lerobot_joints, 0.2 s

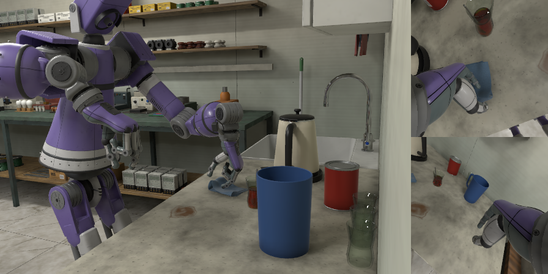R joints 86 95 -80 121 77 -49 19, 390 -371 205, 0 0 -100, 98 20 0, 11, tips 15 28 124, 15 65 125, 7 43 74, -10 40 66. L joints 47 13 -37 85 33 -109 41, 418 72 36, -62 -5 -78, -78 -7 63, 26, tips 15 -18 124, 15 -75 125, 6 -43 74, -10 -41 66. Torso joints 527. Camera 888 -1010 415, -42 89 -20, 91 42 -4
{"right_j1.pos": 85.6, "right_j2.pos": 94.9, "right_j3.pos": -80.1, "right_j4.pos": 120.6, "right_j5.pos": 77.4, "right_j6.pos": -49.4, "right_j7.pos": 18.7, "right_grip.pos": 12, "right_thumb_x.pos": 15.0, "right_thumb_y.pos": 28.1, "right_thumb_z.pos": 124.0, "right_index_x.pos": 15.2, "right_index_y.pos": 65.3, "right_index_z.pos": 125.1, "right_middle_x.pos": 6.5, "right_middle_y.pos": 43.2, "right_middle_z.pos": 74.2, "right_ring_x.pos": -9.9, "right_ring_y.pos": 40.5, "right_ring_z.pos": 65.7, "left_j1.pos": 47.5, "left_j2.pos": 12.5, "left_j3.pos": -36.7, "left_j4.pos": 84.7, "left_j5.pos": 32.6, "left_j6.pos": -109.3, "left_j7.pos": 41.4, "left_grip.pos": 27, "left_thumb_x.pos": 14.9, "left_thumb_y.pos": -18.2, "left_thumb_z.pos": 124.2, "left_index_x.pos": 15.0, "left_index_y.pos": -75.2, "left_index_z.pos": 125.1, "left_middle_x.pos": 6.1, "left_middle_y.pos": -43.5, "left_middle_z.pos": 74.1, "left_ring_x.pos": -9.8, "left_ring_y.pos": -40.6, "left_ring_z.pos": 65.7, "t1.pos": 527.0}

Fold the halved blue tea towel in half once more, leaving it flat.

{"right_j1.pos": 85.6, "right_j2.pos": 94.9, "right_j3.pos": -80.2, "right_j4.pos": 120.6, "right_j5.pos": 77.5, "right_j6.pos": -49.4, "right_j7.pos": 18.7, "right_grip.pos": 12, "right_thumb_x.pos": 15.0, "right_thumb_y.pos": 28.2, "right_thumb_z.pos": 124.0, "right_index_x.pos": 14.3, "right_index_y.pos": 65.7, "right_index_z.pos": 124.9, "right_middle_x.pos": 6.5, "right_middle_y.pos": 43.1, "right_middle_z.pos": 74.3, "right_ring_x.pos": -9.9, "right_ring_y.pos": 40.8, "right_ring_z.pos": 66.1, "left_j1.pos": 51.7, "left_j2.pos": 12.4, "left_j3.pos": -39.1, "left_j4.pos": 77.7, "left_j5.pos": 38.7, "left_j6.pos": -109.8, "left_j7.pos": 41.3, "left_grip.pos": 27, "left_thumb_x.pos": 15.0, "left_thumb_y.pos": -18.6, "left_thumb_z.pos": 124.2, "left_index_x.pos": 14.8, "left_index_y.pos": -74.9, "left_index_z.pos": 125.1, "left_middle_x.pos": 6.1, "left_middle_y.pos": -43.5, "left_middle_z.pos": 74.2, "left_ring_x.pos": -9.8, "left_ring_y.pos": -40.6, "left_ring_z.pos": 65.8, "t1.pos": 526.9}
